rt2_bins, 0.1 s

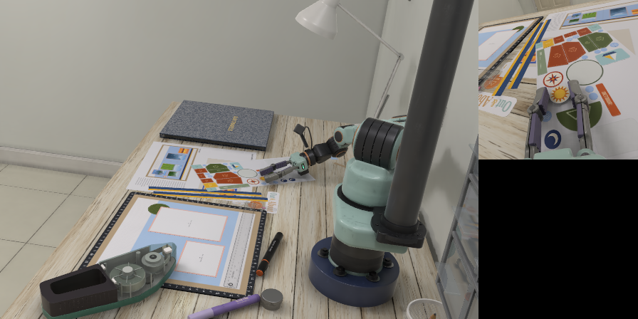R 198 -384 15, 85 39 -35, 42 -91 -1, 28. Camera 157 891 637, 9 -90 -42, -99 -13 8

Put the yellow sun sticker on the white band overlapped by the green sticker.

0 128 128 128 128 128 128 180
